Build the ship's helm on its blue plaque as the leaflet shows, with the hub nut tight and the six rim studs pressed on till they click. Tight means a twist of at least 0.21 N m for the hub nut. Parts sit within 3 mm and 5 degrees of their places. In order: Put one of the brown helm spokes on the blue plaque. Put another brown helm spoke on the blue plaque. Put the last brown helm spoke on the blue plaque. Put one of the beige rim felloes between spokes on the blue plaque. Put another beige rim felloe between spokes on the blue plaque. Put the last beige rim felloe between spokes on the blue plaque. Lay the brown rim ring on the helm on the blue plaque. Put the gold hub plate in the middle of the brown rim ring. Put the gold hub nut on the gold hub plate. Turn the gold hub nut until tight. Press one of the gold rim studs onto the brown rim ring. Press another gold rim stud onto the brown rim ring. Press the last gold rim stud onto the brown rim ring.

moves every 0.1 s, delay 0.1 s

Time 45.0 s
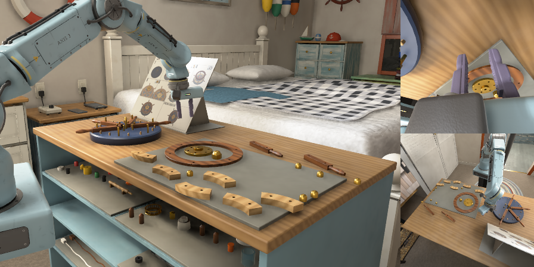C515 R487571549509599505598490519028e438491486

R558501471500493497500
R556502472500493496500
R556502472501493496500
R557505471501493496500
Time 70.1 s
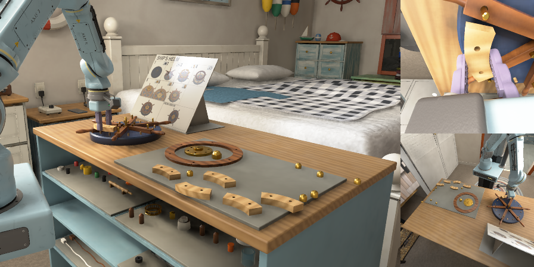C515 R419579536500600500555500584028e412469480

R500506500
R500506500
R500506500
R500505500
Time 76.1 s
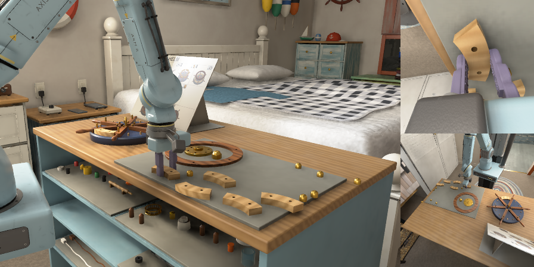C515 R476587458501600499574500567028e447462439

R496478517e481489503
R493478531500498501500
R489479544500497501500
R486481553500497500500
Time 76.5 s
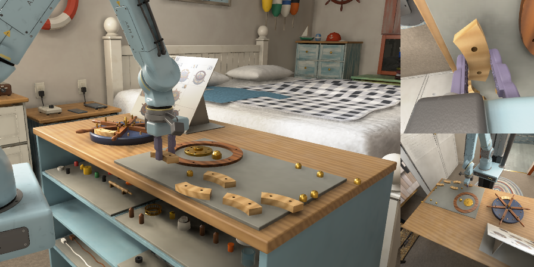C515 R474578465500600500573500569028e440458440

R485484559500497500500
R485488561500496500500
R484491563500496500500
R483493562500497500500
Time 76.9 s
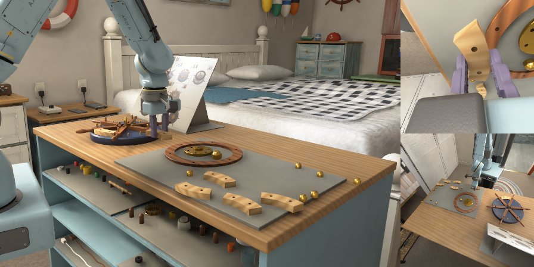C515 R468570490500600500569500572028e434458450

R484494563500496500500
R484496564500496500500e491518535
R484497564501496500500
R483498563501496500500
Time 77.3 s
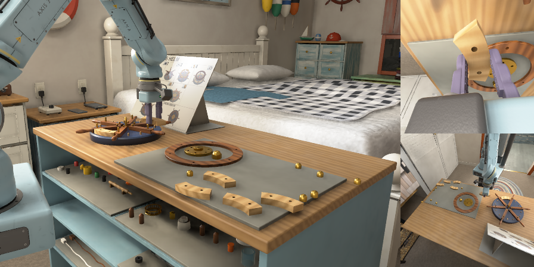C515 R461568518500600499565501576028e431465465

R484499563500496500500
R484501562500496499500
R484502562501496499500
R485504559501497500500
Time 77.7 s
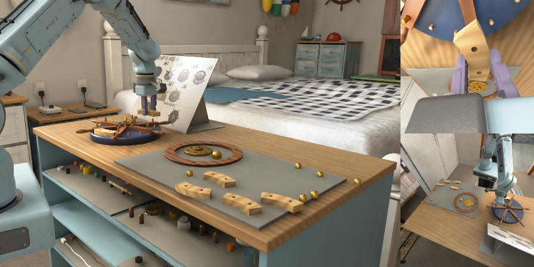C515 R454567546500600499560501580028e428477480

R486506554500497500500
R488509546500497500500
R491510537501498500500
R495511525501499500500
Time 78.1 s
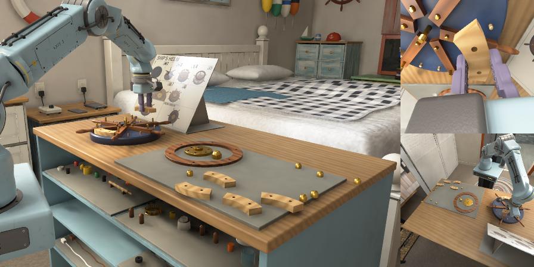C515 R448569569500600499556501583028e425496496

R497510514
R498507507
R500503502
R500501500
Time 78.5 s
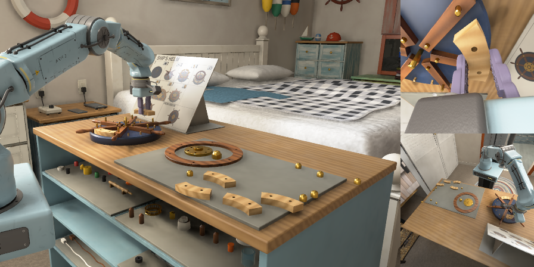C515 R447573577500600500555500583028e423506501

hold
hold
hold
R500505500
R500511500
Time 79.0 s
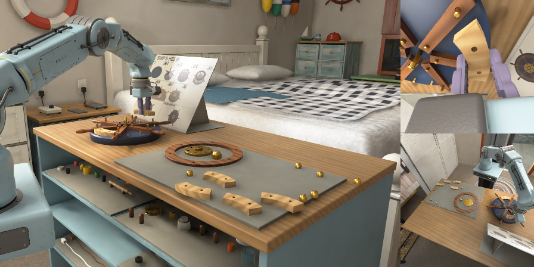C515 R447574577500600500555500583028e423506501

R500513500
R500511500
R500508500
R500507500
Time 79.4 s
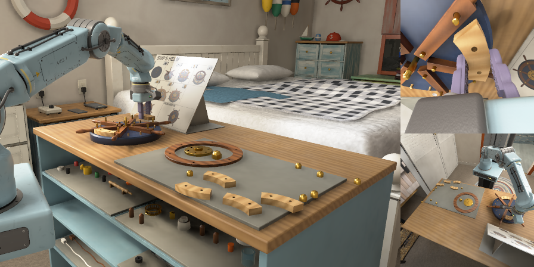C515 R447578577500600500555500583028e424508502

R500506500
R500506500
R500506500
R500505500
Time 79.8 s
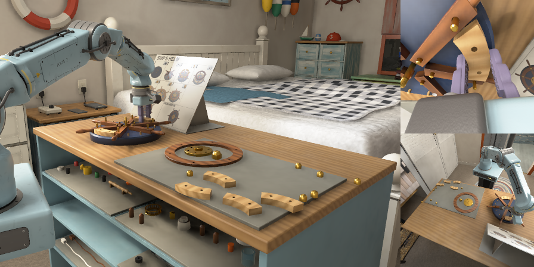C515 R447581577500600500555500583028e424509502

R500503500500499499500
hold
R500501500500500500500
hold
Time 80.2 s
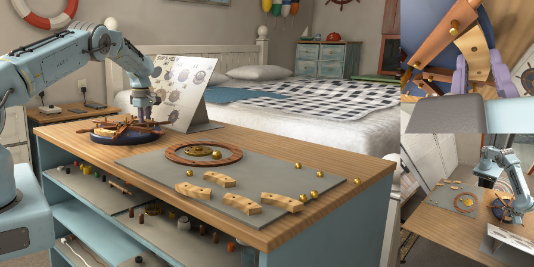C515 R447582577501600500555500584028e424510502

R500501500500500500514
R500501500500500500508
hold
hold
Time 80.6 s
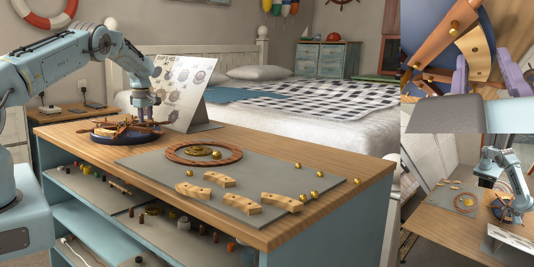C515 R447583577500600500555500584036e424510502

hold
R500499499
R500497499
R500490499
R500485499
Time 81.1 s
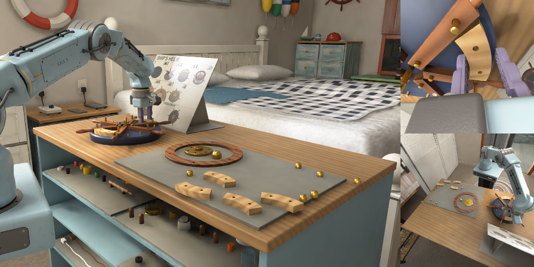C515 R447582577500600500555500584036e424509502

R502482495
R505483489
R511485478500501500500
R517488467500502500500
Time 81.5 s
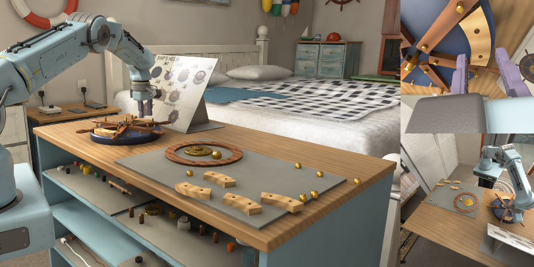C515 R448575574500600500555500584036e424503499

R523491455500503500500
R526493446500503500500
R528496442500503500500e513463466
R528498443500503501500
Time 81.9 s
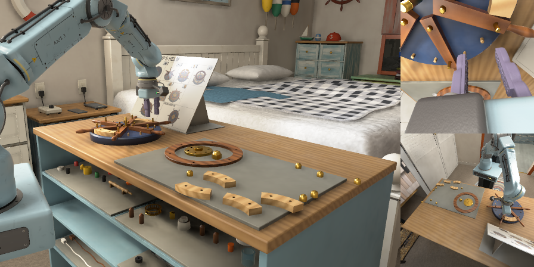C515 R457571555501600501558499581036e430486487

R528499443499503501500
R529499440499504500500
R528500441500504500500
R528500442500503500500
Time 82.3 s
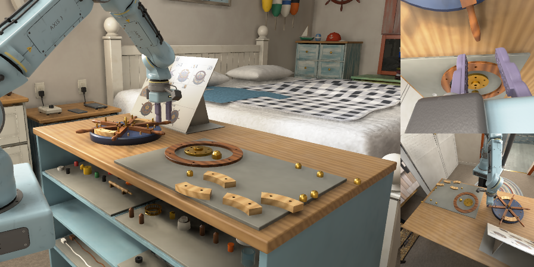C515 R469571530500600500562500578036e436473472

R529500442500503500500
R528499442499503500500
R528499441499503500500
R528500441500503501500
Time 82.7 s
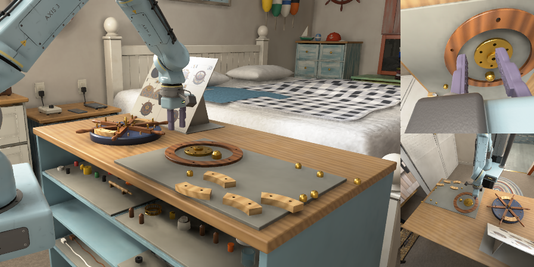C515 R481571504501600500566499575036e442467457

R528501441500503501500e512493470
R528501442500503500500
R528503443500503500500
R528505442500504500500
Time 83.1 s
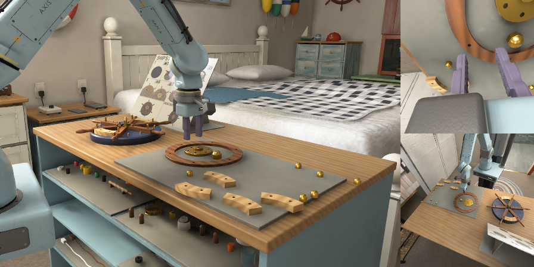C515 R492571478500600500569500572036e447463443

R526508447499503500500
R523509453499502500500
R518512464500502500500
R513513472500502500500
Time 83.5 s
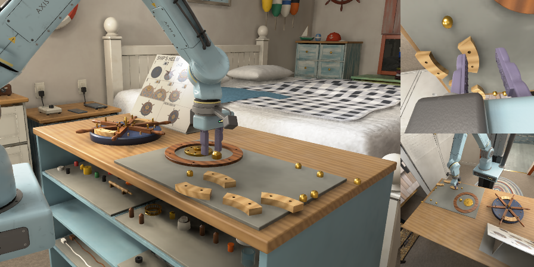C515 R504574455500600500572500569036e453464431

R508512483
R504510491
R501506497
hold
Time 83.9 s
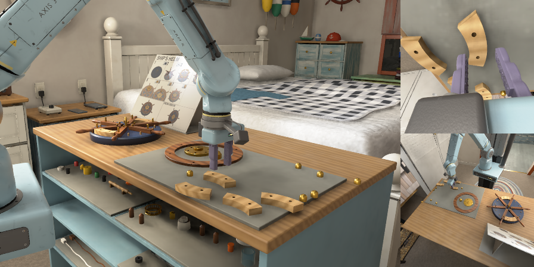C515 R507579447500600500573500568036e458467427

hold
hold
R500505500
R500511500
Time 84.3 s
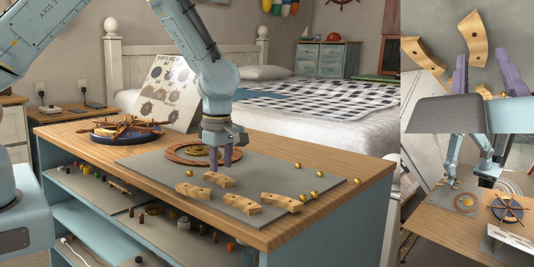C515 R507580446500600500573500568036e458468427

R500514500500501500500
R500514500
R500511500
R500507500
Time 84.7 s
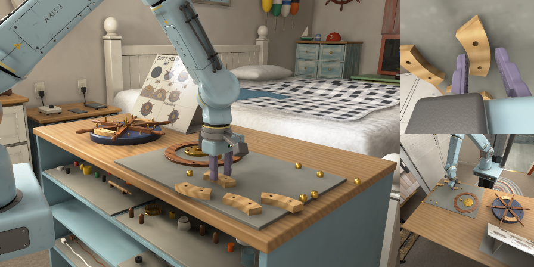C515 R507586446500600500574500567036e461471428

R500503500
hold
hold
R500500500500500500464
hold
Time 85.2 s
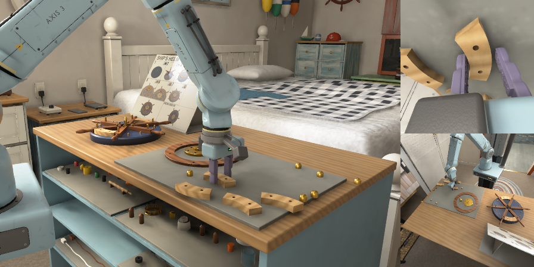C515 R508587446500600500574500567036e462472428

hold
hold
R500499501
R500492501
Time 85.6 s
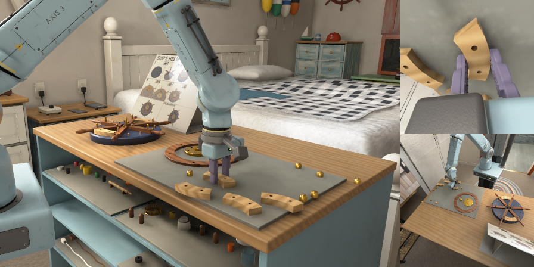C515 R508587446500600500574500567028e462472428

R499484503
R494479511500502500500
R489478522500505500500e481486514
R484477536500507500500
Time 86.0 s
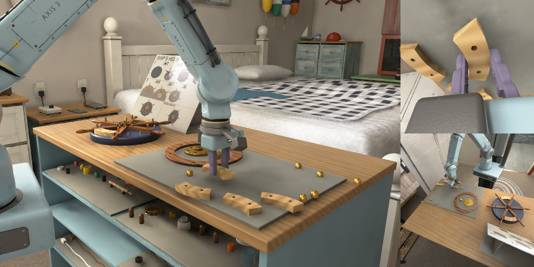C515 R506581448500600500575500566028e458468428

R479479546500509500500
R475483553500511500500
R473486556500512500500
R473489557500512500500
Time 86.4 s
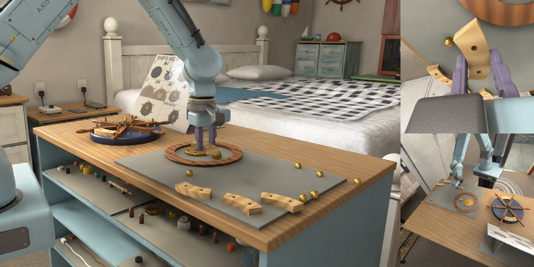C515 R498572467500600500583500556028e449463439

R473491558500512500500
R473493558500511500500
R472495559500511500500
R472497558500512500500
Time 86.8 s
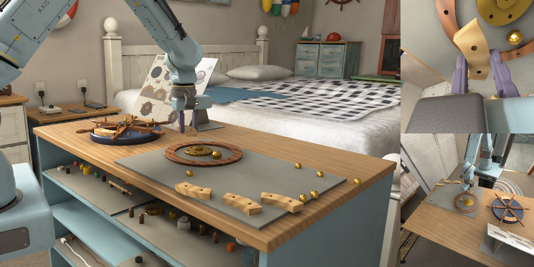C515 R486568493500600500592500540028e440463453

R472498559500512500500e480512536
R472499559500512500500
R471500560500512500500
R473501558500512499500
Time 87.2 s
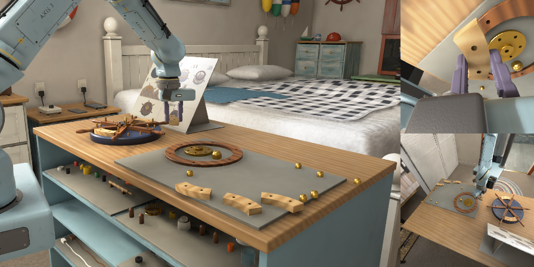C515 R476567516500600500597500525028e432469469

R473502558500512499500
R475505553501511500500
R477507547501510500500
R482509538500508500500
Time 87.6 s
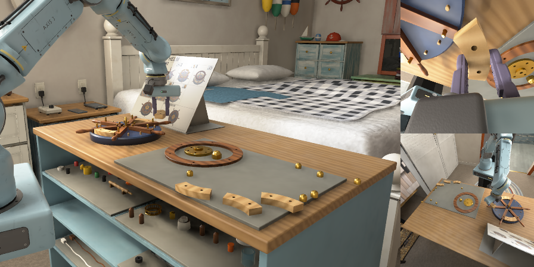C515 R463568544500600500600500504028e425478483

R486510530500506500500
R492511518
R496509509501502500500
R498505504
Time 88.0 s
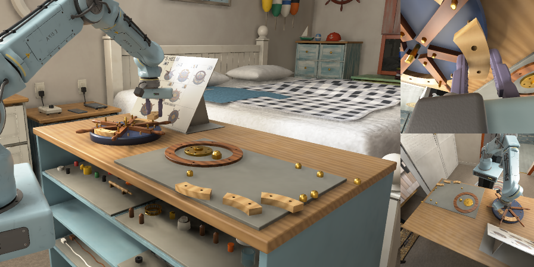C515 R457572557500600500600500495028e422488492

hold
hold
hold
R500506500
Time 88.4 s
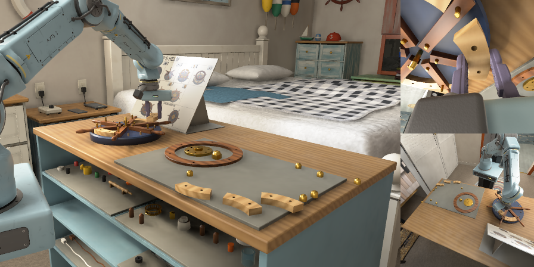C515 R456573558500600500600500494028e422489493

R500512499
R500513499
R500510500
R500508500
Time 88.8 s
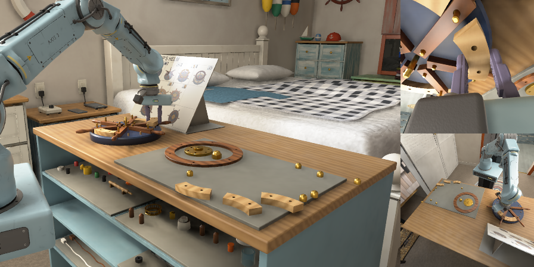C515 R456578558500600500600500494028e423490493

R500507500
R500506500
R500506500
R500506500
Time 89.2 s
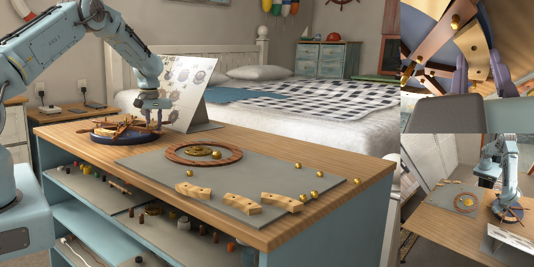C515 R456580558500600500600500494028e423492494

R500505500
hold
hold
R500501500500500500514
R500501500500500500508
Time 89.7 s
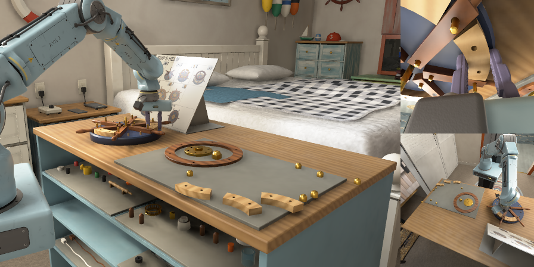C515 R456582558500600500600500494028e423493495

hold
hold
hold
R499499500
R499497500
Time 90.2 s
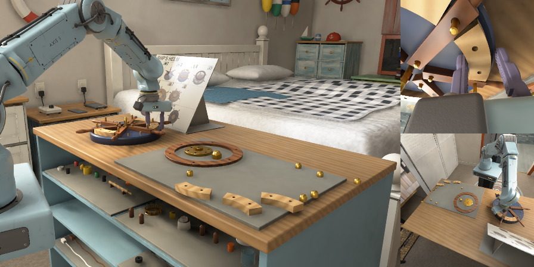C515 R456583558500600500600500494036e423493495

R499491500
R500485499
R502482495500503500500
R504483488500506500500
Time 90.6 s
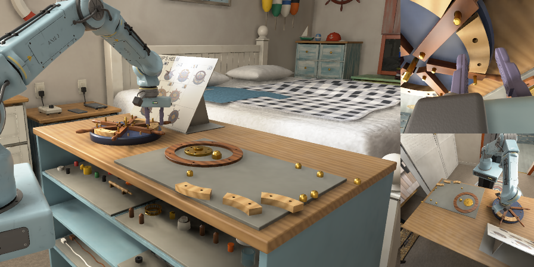C515 R456578558500600501600500494036e423491494

R508486476500512500500
R513488464500518500500e496474483
R517491452500524500500
R520493443500528500500
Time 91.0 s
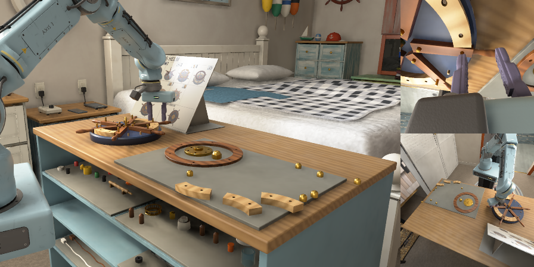C515 R460572545500600501596500472036e422482488

R521496440500529500500
R522498438499530500500
R521499439499530500500
R522500440500530500500
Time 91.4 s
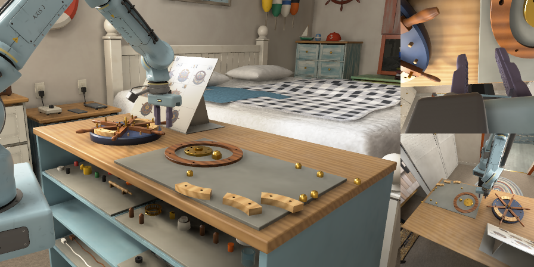C515 R468571522500600501578500437036e422470477

R522500439500531500500
R522500438499531500500
R521500439499530500500
R521499439500530500500e509493483
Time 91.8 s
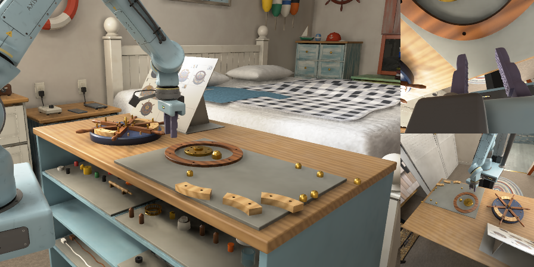C515 R478571492500600500536500407036e426464467

R522500438500530500500
R522501439500530500500
R522503439499530500500
R520505440499529500500
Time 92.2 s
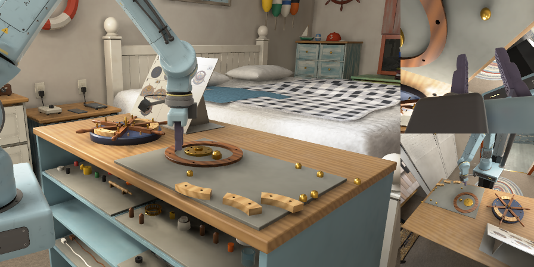C515 R486571468500600501496501400036e431461459

R518508444500528500500
R517509451500524500500
R514511461499519500500
R511513471499514500500
